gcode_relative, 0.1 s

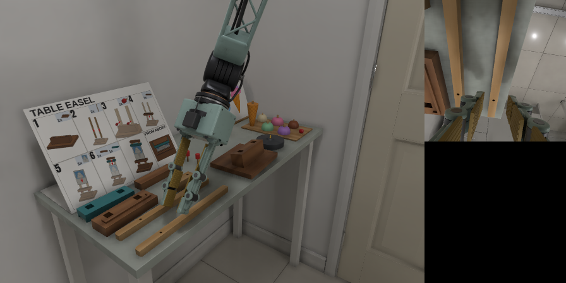R 713 103 77, -2 57 -82, -100 -2 0, 41. Camera 254 526 486, 59 -71 -39, -78 -63 -2

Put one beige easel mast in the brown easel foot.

G91 G1 X0.0 Y0.0 Z-2.8
